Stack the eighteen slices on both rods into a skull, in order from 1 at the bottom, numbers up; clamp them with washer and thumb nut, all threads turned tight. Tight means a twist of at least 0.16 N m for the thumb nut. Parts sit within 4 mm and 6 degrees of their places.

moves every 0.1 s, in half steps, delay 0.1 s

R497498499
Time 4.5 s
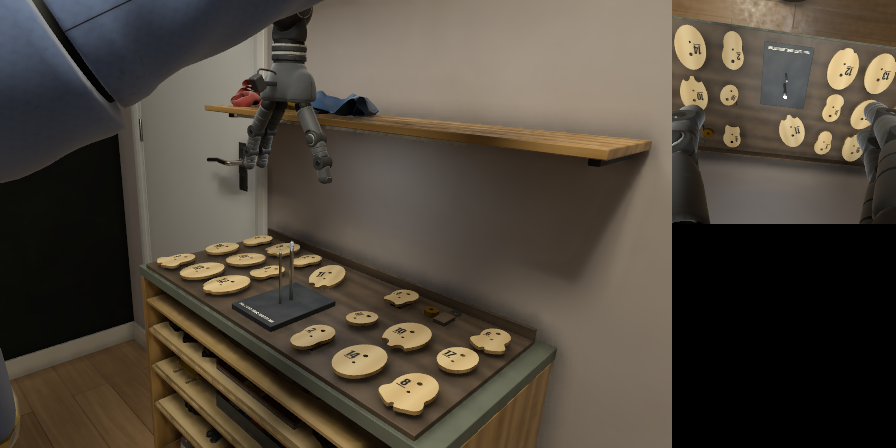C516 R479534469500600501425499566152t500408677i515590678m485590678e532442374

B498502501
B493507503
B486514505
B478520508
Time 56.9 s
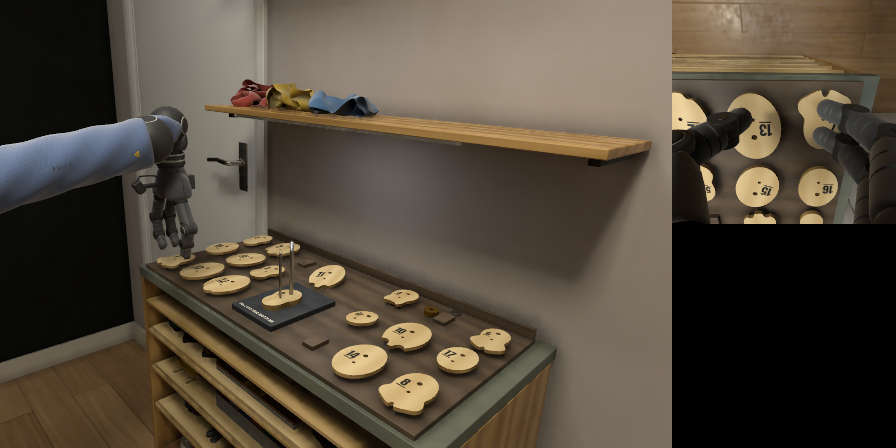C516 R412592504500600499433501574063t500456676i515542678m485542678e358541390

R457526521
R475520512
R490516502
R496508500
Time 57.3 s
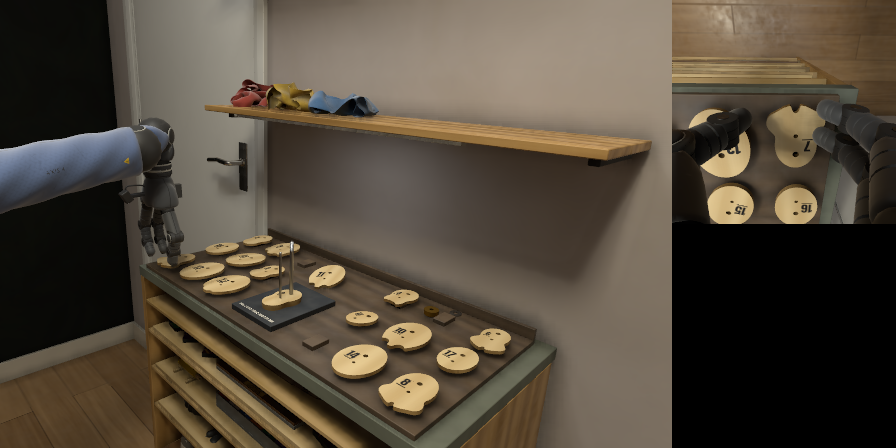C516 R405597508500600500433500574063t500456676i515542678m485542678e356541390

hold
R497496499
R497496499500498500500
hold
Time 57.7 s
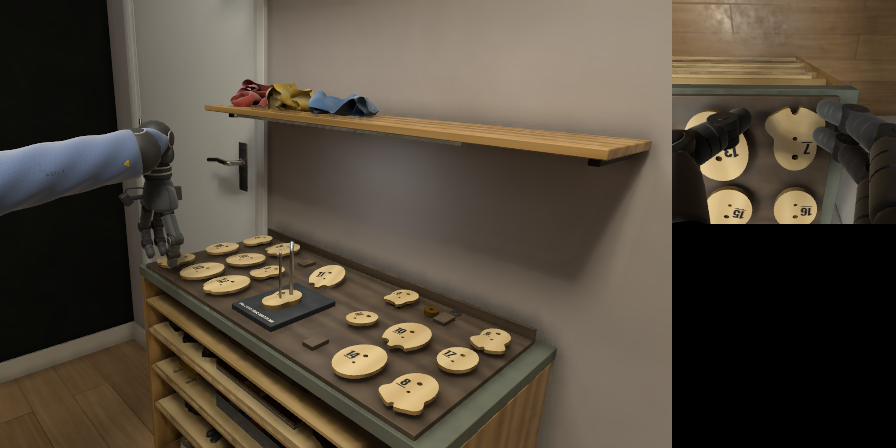C516 R405598508500600500433500574063t500456676i515542678m485542678e356541390

hold
B503499500
B509498500
B516496500
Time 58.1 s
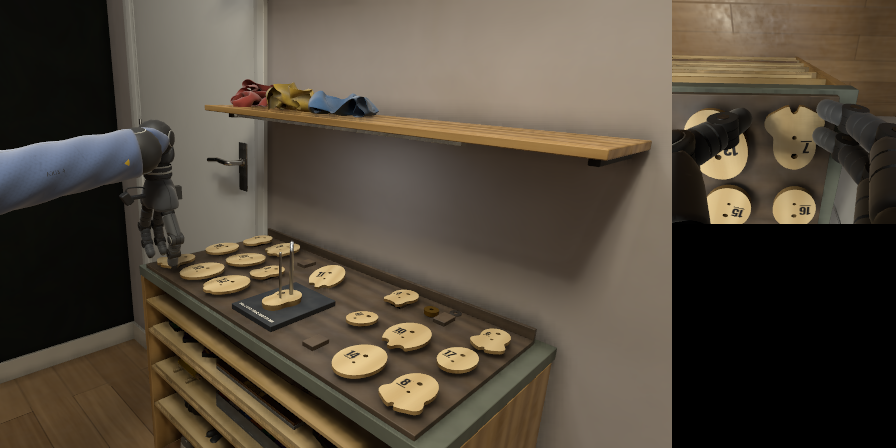C516 R405598508500600500432500574063t500456676i515542678m485542678e356541390

B523494500
B530492500
B535491500
B539490500
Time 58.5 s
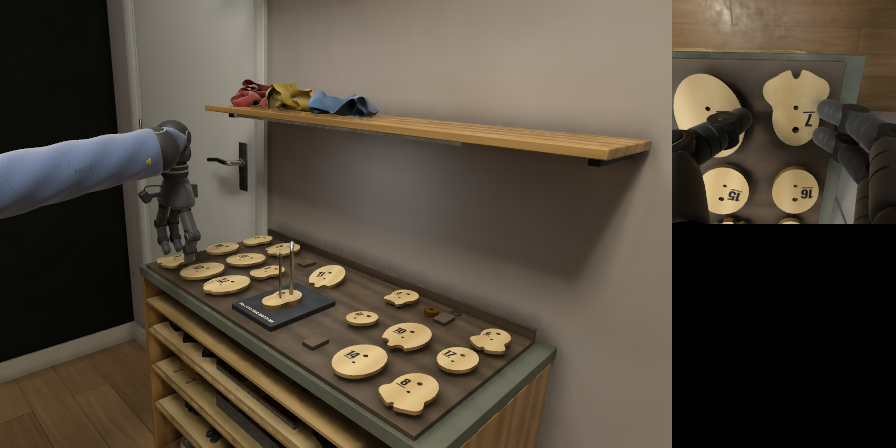C516 R413598517500600500432500574063t500456676i515542678m485542678e364541398

R496496497 B542489500
B545488501
B548487501
B548487500
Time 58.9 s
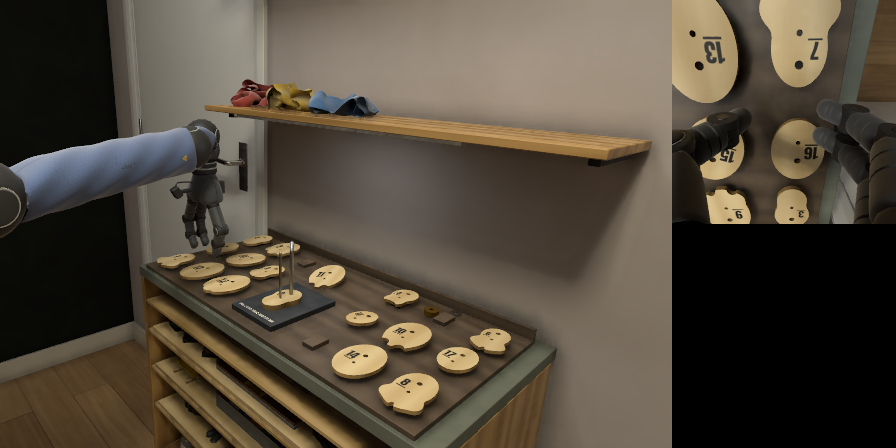C516 R426598530500600500432500574063t500456676i515542678m485542678e376541410

B547488500
B546489500
B543489500
B539489501
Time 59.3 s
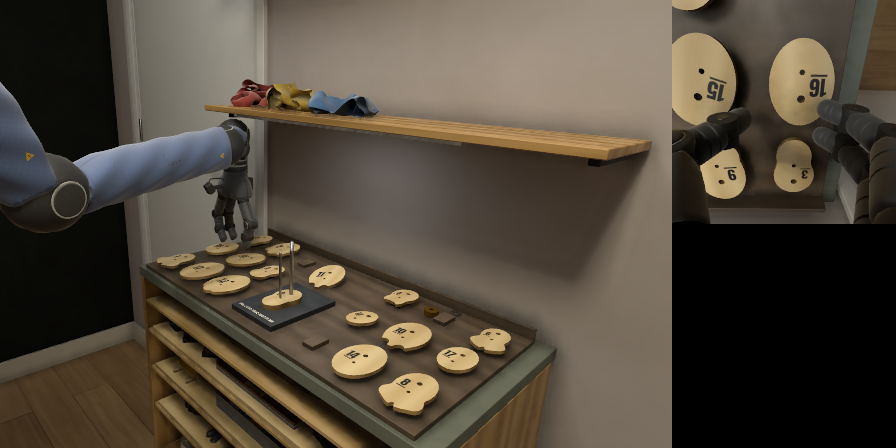C516 R439599543500600500432500574063t500456676i515542678m485542678e391541425

B535491501
B530493500
B523494500
B516495500
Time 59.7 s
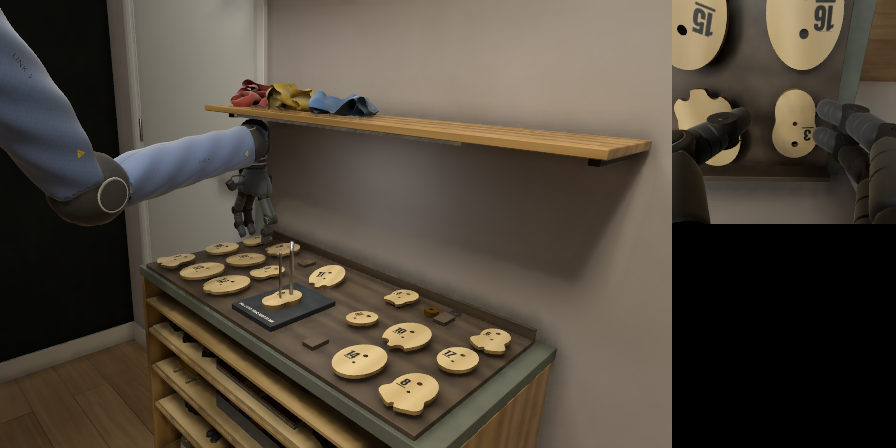C516 R450599555500600500432500574063t500456676i515542678m485542678e401541436

B510497500
hold
hold
hold
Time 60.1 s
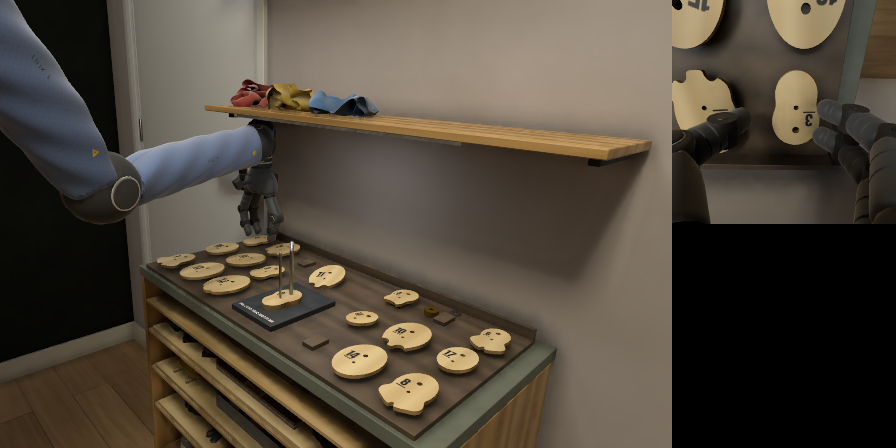C516 R453598558500600500432500573063t500456676i515542678m485542678e405541440

hold
hold
R497500512
R492504521
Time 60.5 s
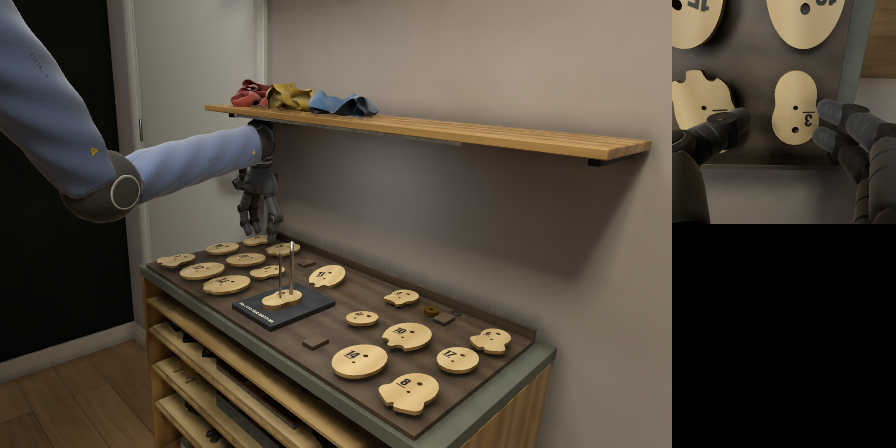C516 R453598558500600500432500573063t500456676i515542678m485542678e405541440

R493508517500502500500
R495512509
R496514502
R497512499
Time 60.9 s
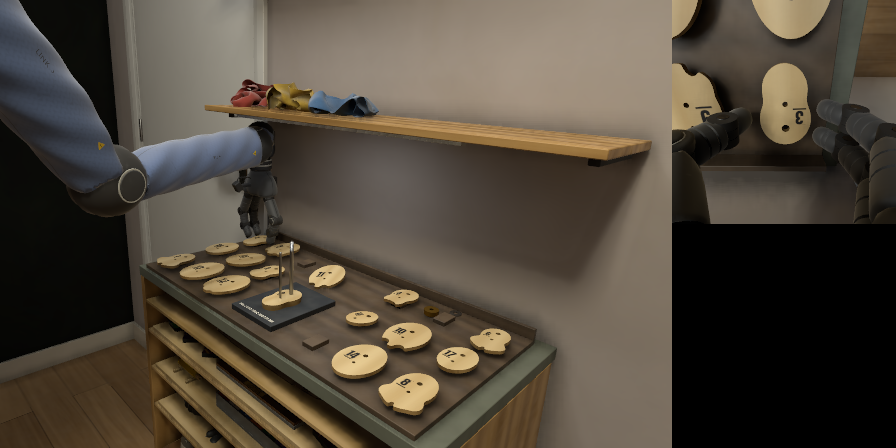C516 R452601562500600500433500574063t500456676i515542678m485542678e407539442

R499508498
hold
hold
hold
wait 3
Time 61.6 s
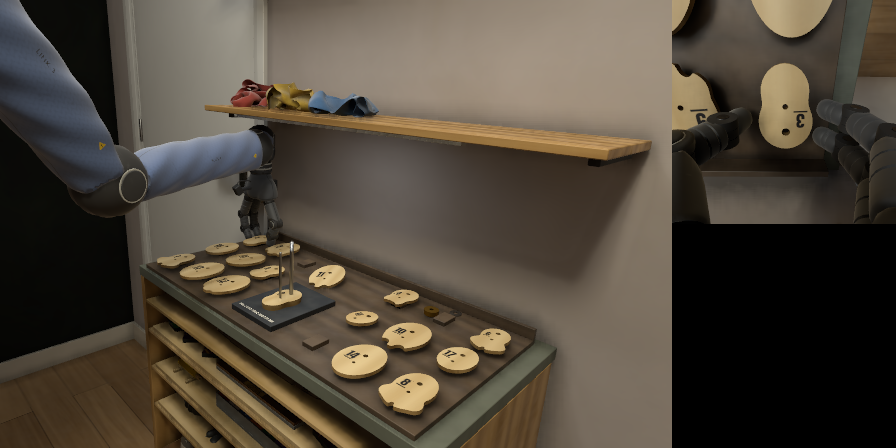C516 R453603561500600500433500574063t500456676i515542678m485542678e407539442

hold
Rt500505500i500496500m500495500
R496498500
Ri500496500
Rt500505500i500496500m500495500
Rt500505500i500496500m500495500
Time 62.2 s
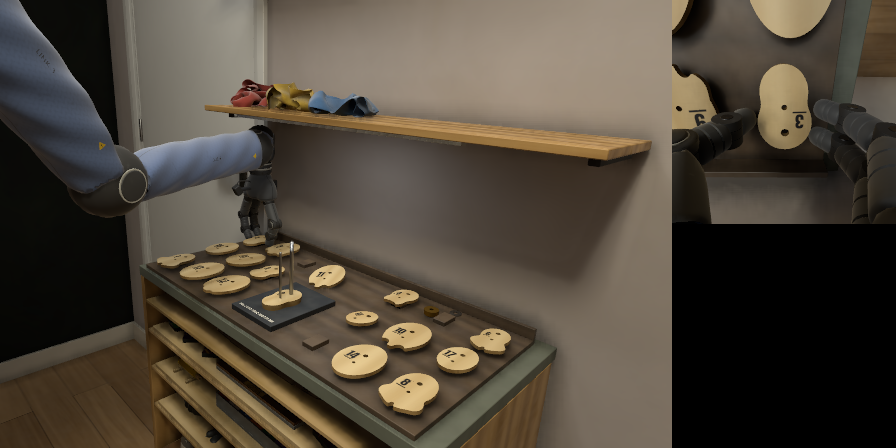C516 R452603562500600500433500574055t500460676i515539678m485538678e407539442

Rt500505500i500496500
Rt500499500i500496500m500501500
Rt500499500i500496500
R497496499t500503499i500499500m500498499
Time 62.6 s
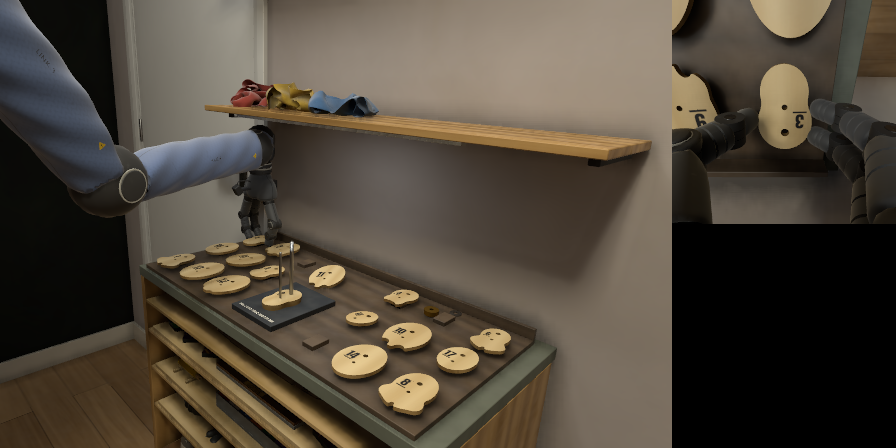C516 R452603562500600500433500574049t500463677i515535678m485536678e407539442

Rt500510498i500497499m500493499
Rt500515496i500493498m500490498
Rt500515497i500490498m500489498
Rm500488498
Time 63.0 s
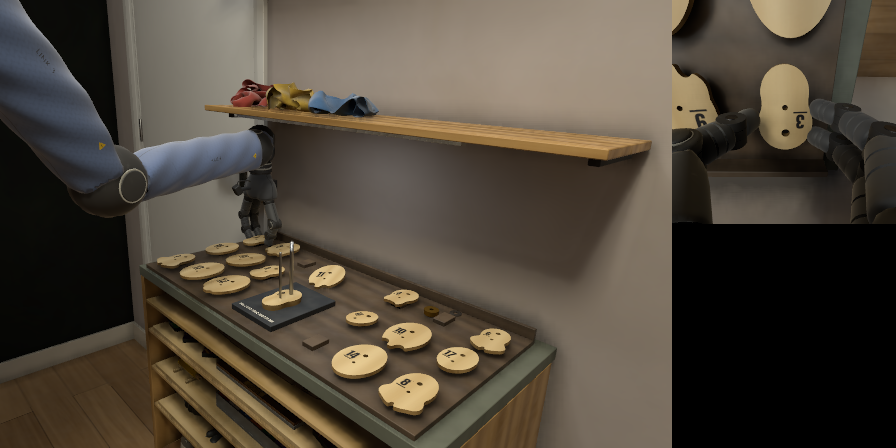C516 R452603562500600500433500574047t500465676i515534678m485535678e407539442

hold
hold
R496484497
R500472496
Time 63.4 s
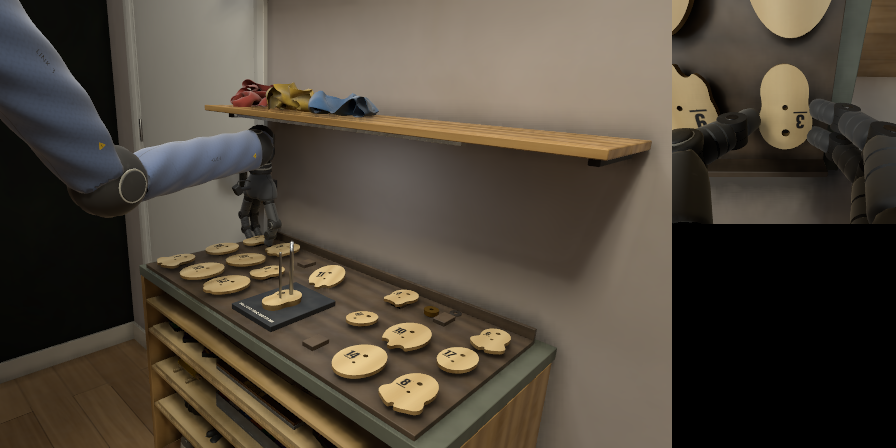C516 R452603561500600500433500574046t500466676i515534678m485535678e407539442

R506474490
R514484482
R514490482
R510492489
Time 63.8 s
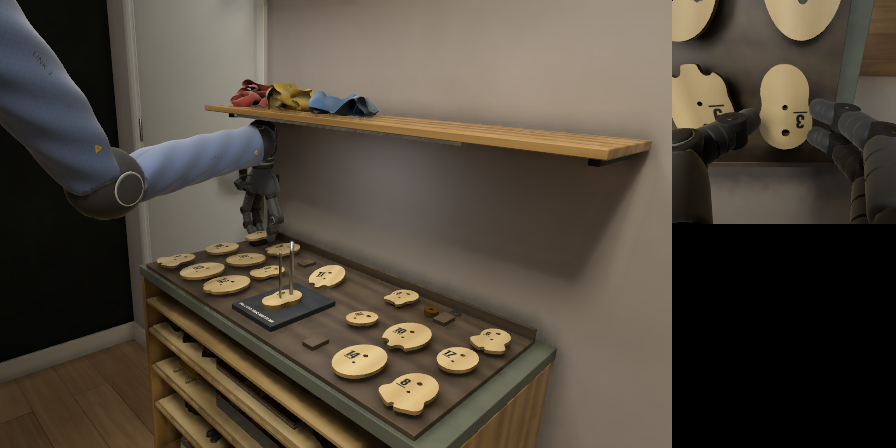C516 R455599559500600500433500574046t500465676i515534678m485535678e406540441

R505494496
hold
hold
hold
B498501500
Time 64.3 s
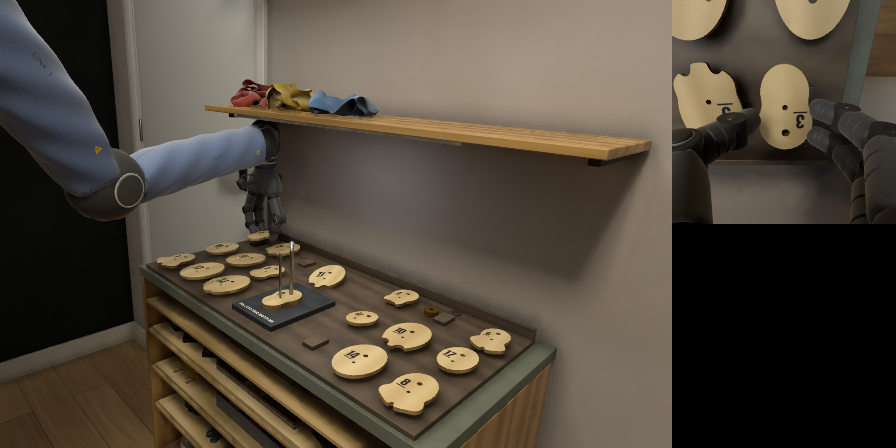C516 R456598558500600500433500574046t500465676i515534678m485535678e407540440

B490503500
R496496497 B478506500
B466509500
B455512500
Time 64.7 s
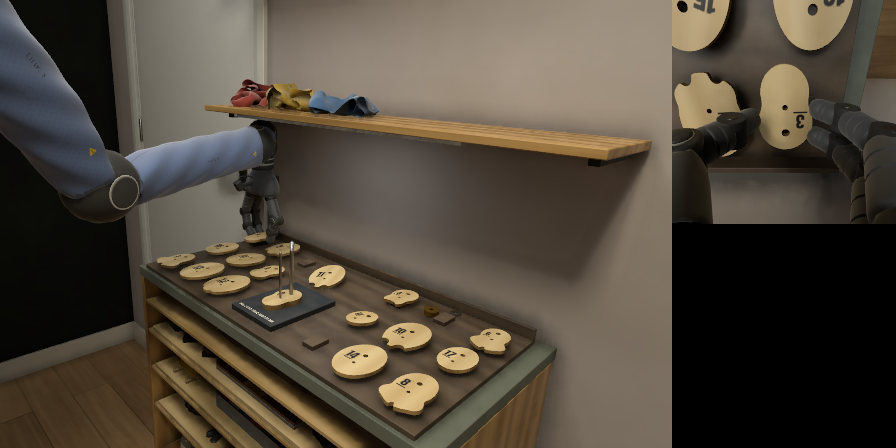C516 R453599555499600500433500574046t500465676i515534678m485535678e403540437

B447514500
B442516499
B438517499
B437517500
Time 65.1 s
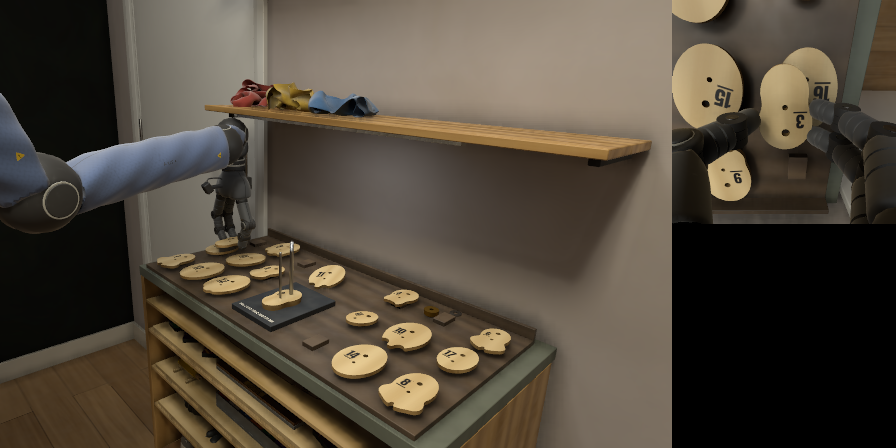C516 R437598538500600500433500574046t500465676i515534678m485535678e387541421

B439516500
B443515500
B449514500
B458511500
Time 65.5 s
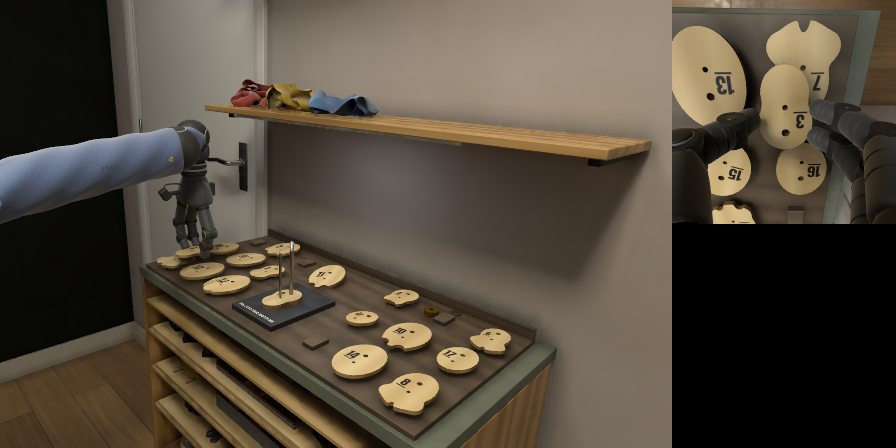C516 R420598522500600500433500574046t500465676i515534678m485535678e369540402

B468508499
B480505499
hold
hold
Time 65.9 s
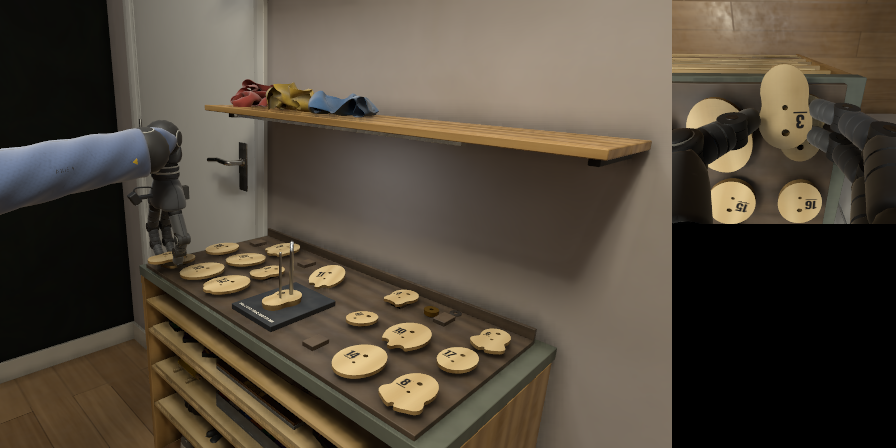C516 R408598509500600500433500574046t500465676i515534678m485535678e359540392

R502496499 B500500500
R510484489
R522470476
R544458466
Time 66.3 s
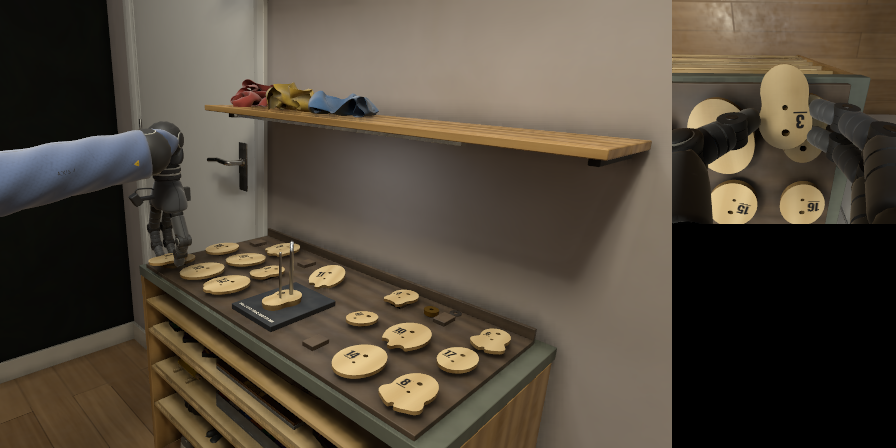C516 R410598509499600500433500574046t500466676i515534678m485535678e358540391

R562454459
R578450454
R583446451
R585442451
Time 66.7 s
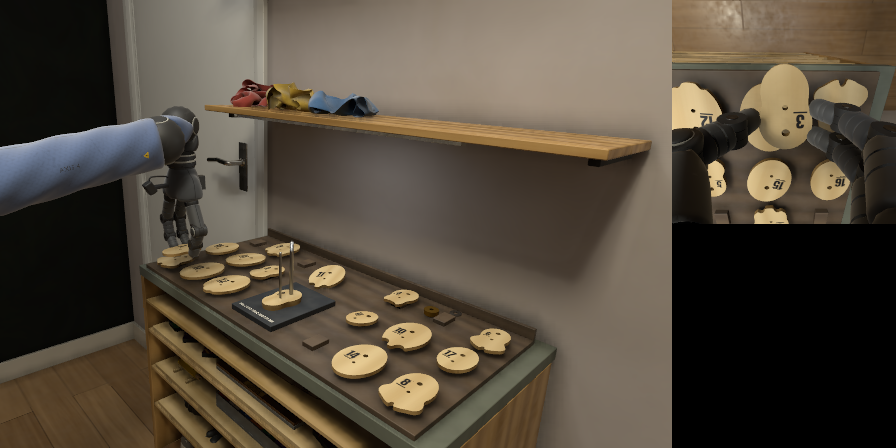C516 R422589500499600501433499574046t500466676i515534678m485535678e360541390

R582440450499502498500
R581440448
R581444448497502499500
R582450450
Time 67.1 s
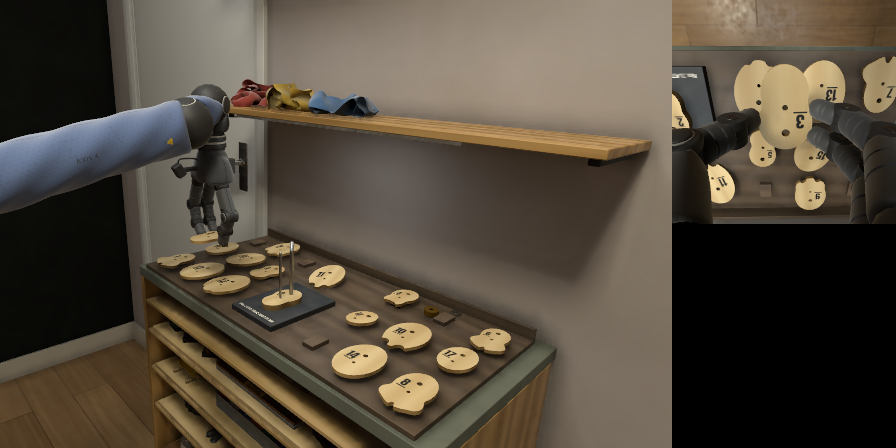C516 R441577489499600501434499575046t500466676i515534678m485535678e365539390

R584456449
R582468450499502498500
R580478449
R576488450
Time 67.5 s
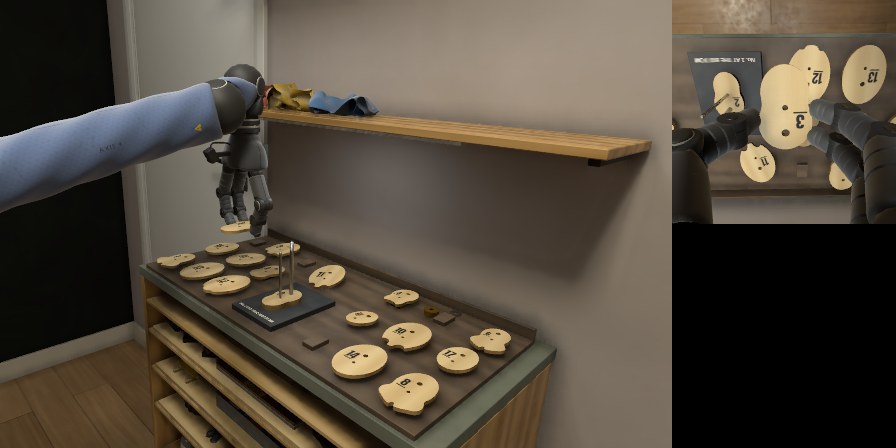C516 R459569479499600501434499576046t500466676i515534678m485535678e374536390

R571492453
R558498459497502499500
R544500468
R526506481
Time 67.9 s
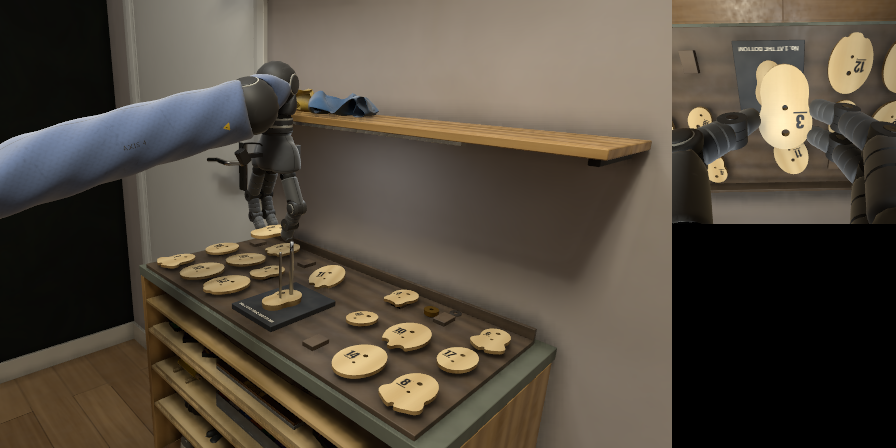C516 R475568469499600500435499576046t500466676i515534678m485535678e382534388

R511508490
R501506497
hold
hold
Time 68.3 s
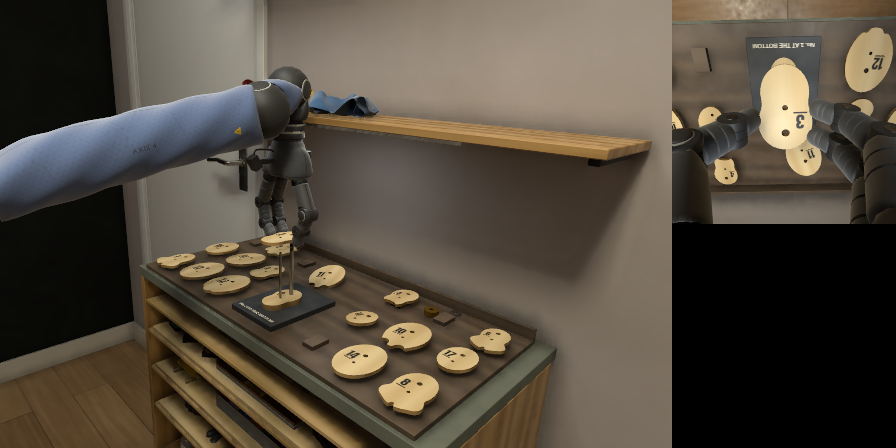C516 R479570466499600499435500576046t500466676i515534678m485535678e385533386

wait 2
R496498500
R496502500
R496504500
R497506499
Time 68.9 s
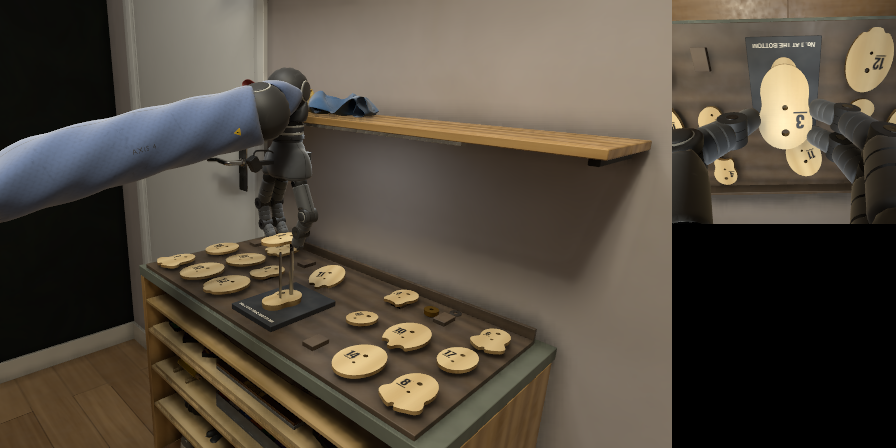C516 R479570466499600499435500576046t500466676i515534678m485535678e385534386

R497506499502500499500
R497504499
hold
hold
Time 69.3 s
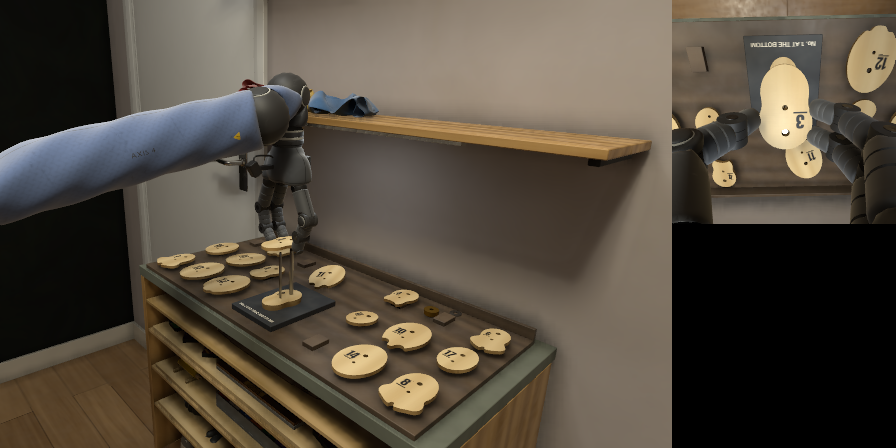C516 R479572466500600500435500576046t500465676i515534678m485535678e385534385

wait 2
R497506499
R497516499
R497520499
R497522499
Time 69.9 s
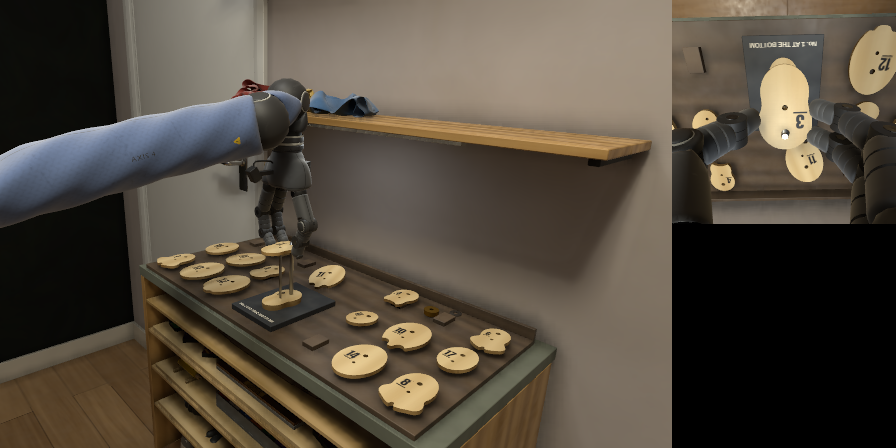C516 R479575466500600500435500576046t500465676i515534678m485535678e385535384

R497536499
R497550499
R497560499
R497562499
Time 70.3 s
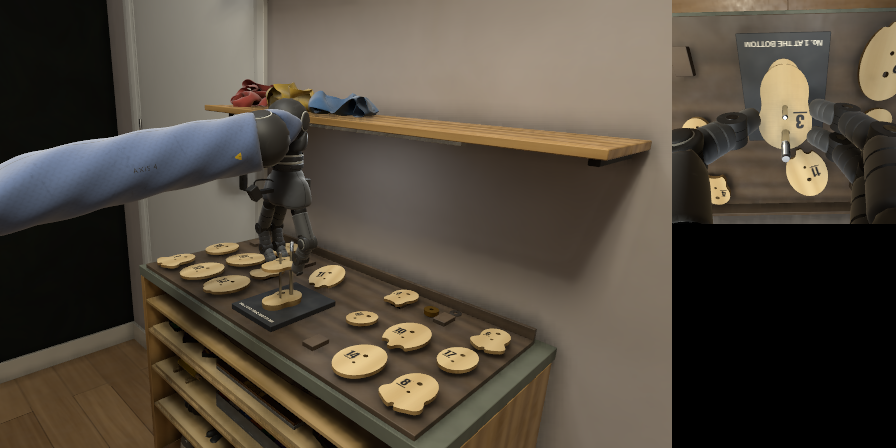C516 R479584466500600500435500576046t500465676i515534678m485535678e386536381

R497558499
R497550499
R497534499
R497520499
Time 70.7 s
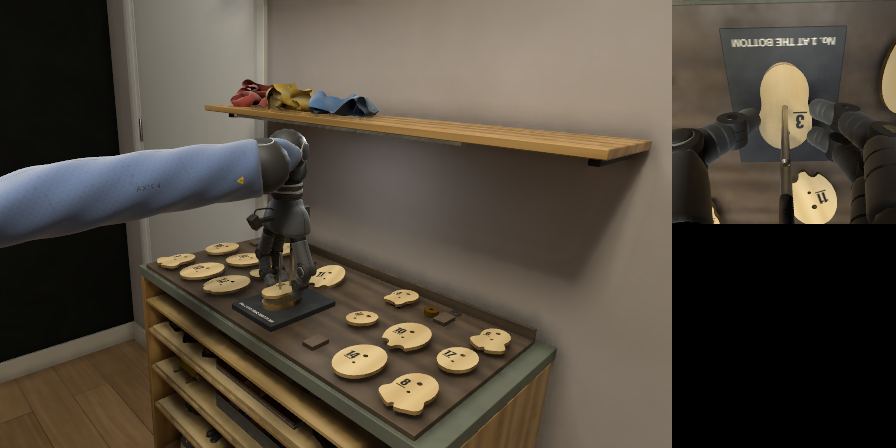C516 R479596466499600499435500576046t500465676i515534678m485535678e388537377

hold
hold
hold
hold
Rt500506499i500495499m500494499
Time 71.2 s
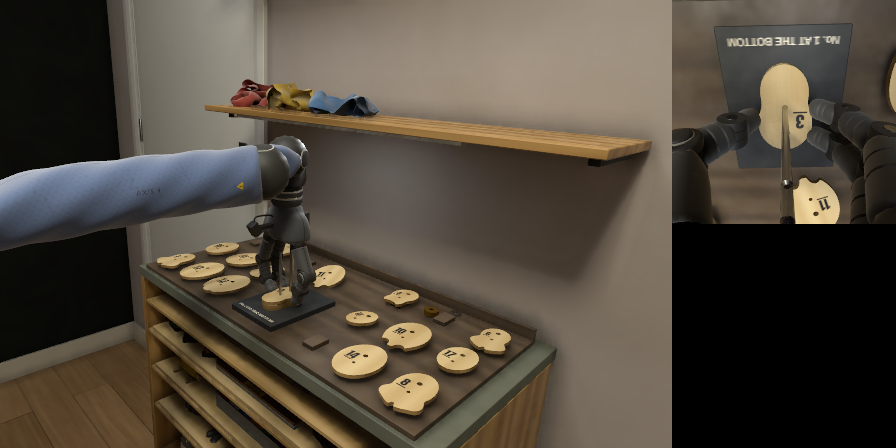C516 R479599466500600500435500576046t500465676i515534678m485535678e388538376

Rt500500501i500499500m500499500
Rt500499500i500502500m500502500
Rt500498500i500503500m500503500
Rt500497499i500504500m500504500
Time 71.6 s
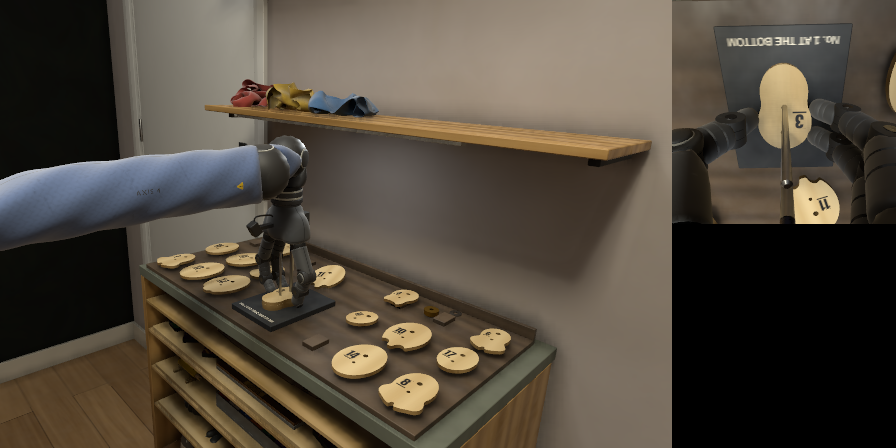C516 R479599466500600500435500576050t500463677i515535678m485536678e388538376

Rt500494499i500505500m500505500
Rm500503500
Rt500497500
hold
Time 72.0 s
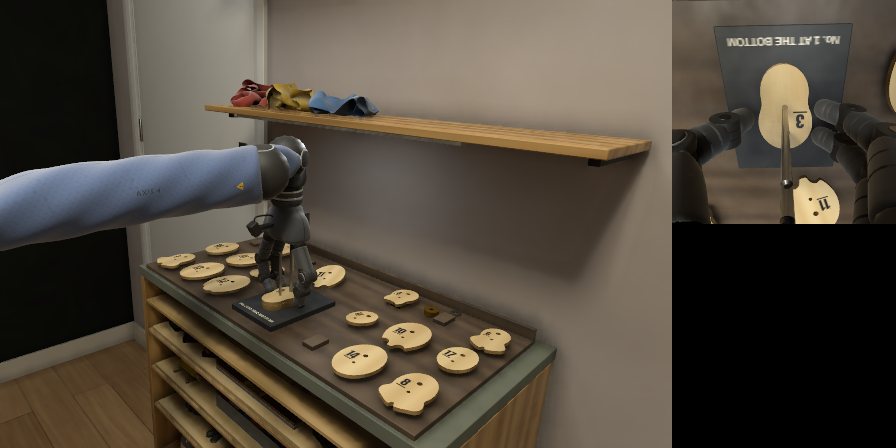C516 R479599466500600500435500576059t500458676i515539678m485540678e388538376

hold
R497488499
R497472499
R497448499
R496424500
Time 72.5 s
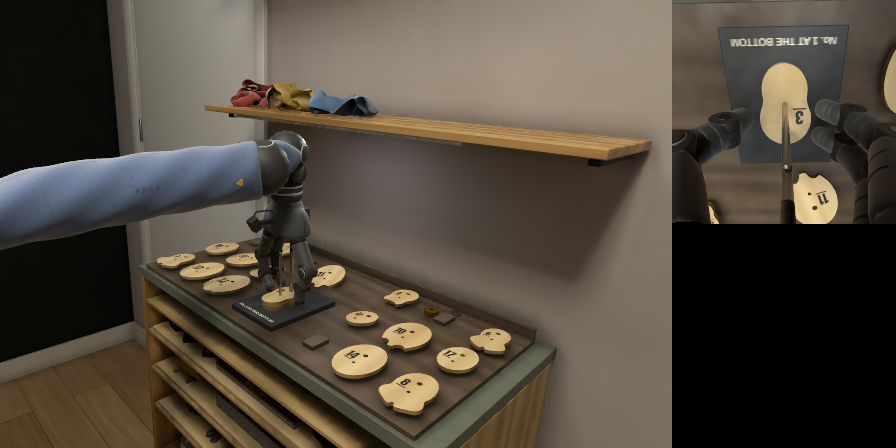C516 R479596466500600500435500576060t500458677i515540678m485540678e388538377

R496408502
R498404501
R497410499
R498422496
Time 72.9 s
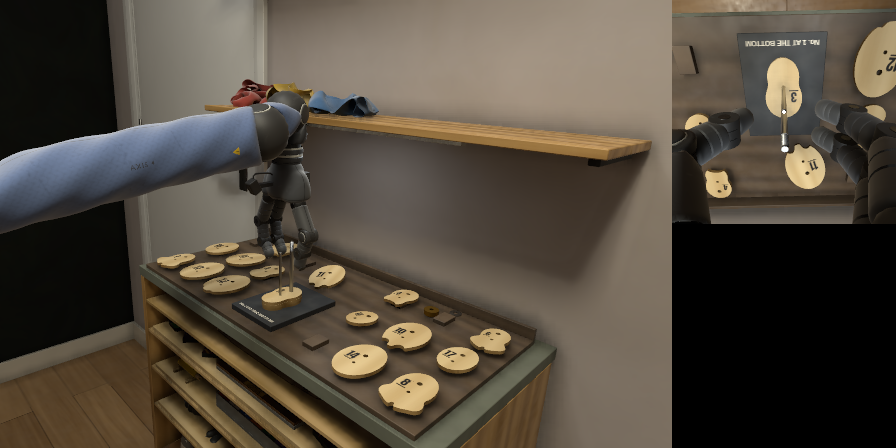C516 R479577466500600501435499576060t500458677i515540678m485540678e385536382

R506442488
R516466473
R532484451
R547496431
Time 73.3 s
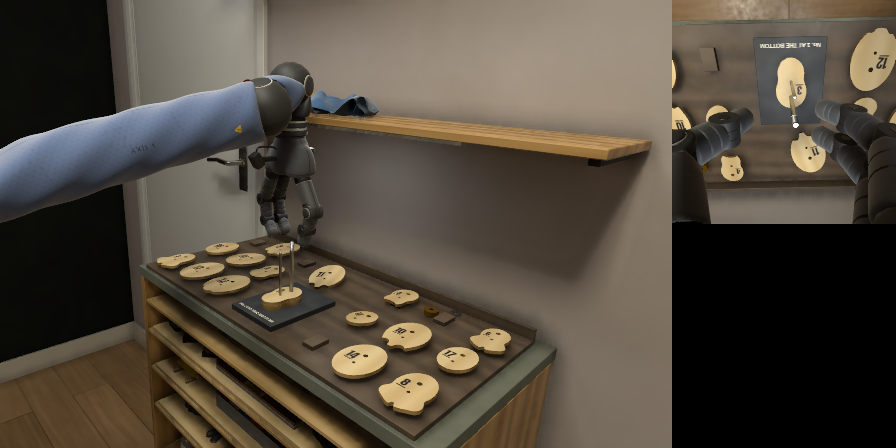C516 R481568462500600501435500576060t500458677i515540678m485540678e385534386

R553512421
R553530421
R546552434497502499500
R534572451499504498500
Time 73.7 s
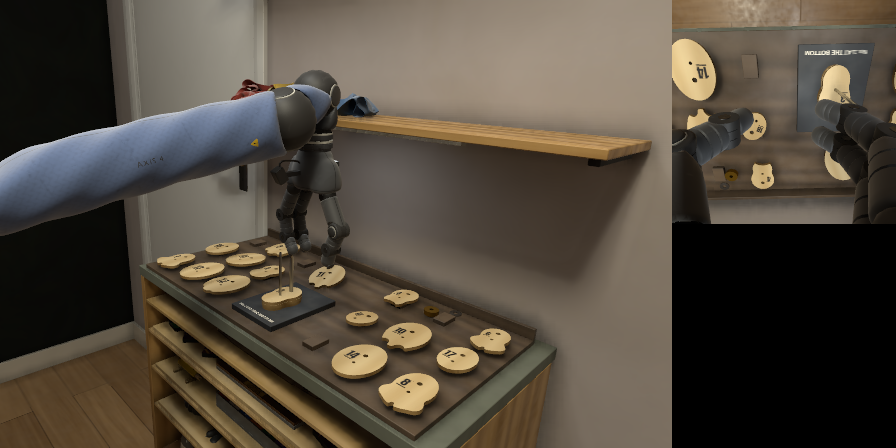C516 R493572446499600500435499576060t500458677i515540678m485540678e389535380

R523582465499504498500
R516580473500504500500
R510568480502504499500
R507556486501504497500
